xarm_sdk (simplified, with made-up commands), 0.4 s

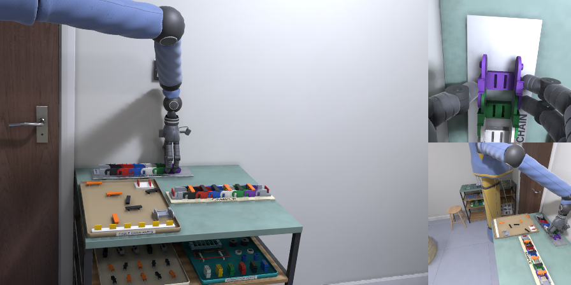R 910 -282 41, 1 -1 -100, -64 -77 0, 52, tips 0 -37 176, 15 37 178, -15 37 178. Base. Camera -618 -1372 717, 83 48 -29, 52 -85 10
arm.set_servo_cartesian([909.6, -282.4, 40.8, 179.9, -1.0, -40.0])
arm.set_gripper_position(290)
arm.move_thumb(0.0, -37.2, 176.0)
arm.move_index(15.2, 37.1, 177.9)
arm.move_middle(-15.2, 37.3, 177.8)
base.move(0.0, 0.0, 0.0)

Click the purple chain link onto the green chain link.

arm.set_servo_cartesian([908.6, -282.2, 34.4, 180.0, -0.9, -40.1])
arm.set_gripper_position(214)
arm.move_thumb(0.0, -38.0, 175.9)
arm.move_index(15.2, 36.2, 177.8)
arm.move_middle(-15.2, 36.4, 177.7)
